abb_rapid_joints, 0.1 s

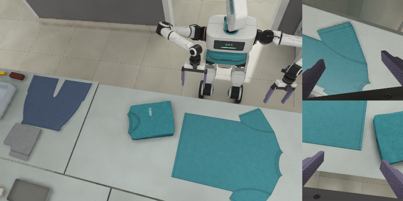R joints 144 43 -115 108 -71 80 -120, 480 -196 1111, 42 -1 -91, -2 -100 0, 128. L joints 57 87 -45 122 -89 72 -123, 450 343 960, 44 -22 -87, -28 89 -37, 128. Torso joints 303. Base. Camera 1277 -41 2540, -39 -26 -88, -23 96 -18
T_ROB_R: MoveAbsJ [143.8,42.5,-114.8,107.9,-71.5,80.4,-120.1], vmax, fine, tool0;
T_ROB_R: g_MoveTo 128.0;
T_ROB_L: MoveAbsJ [57.5,87.1,-45.0,122.0,-89.1,72.2,-123.2], vmax, fine, tool0;
T_ROB_L: g_MoveTo 128.0;
Set_torso [303.0];
Set_base [0.0,0.0,0.0];

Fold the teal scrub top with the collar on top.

T_ROB_R: MoveAbsJ [144.0,42.5,-115.3,108.0,-71.4,80.0,-120.2], vmax, fine, tool0;
T_ROB_L: MoveAbsJ [77.3,81.8,-67.3,122.4,-92.7,72.0,-122.0], vmax, fine, tool0;
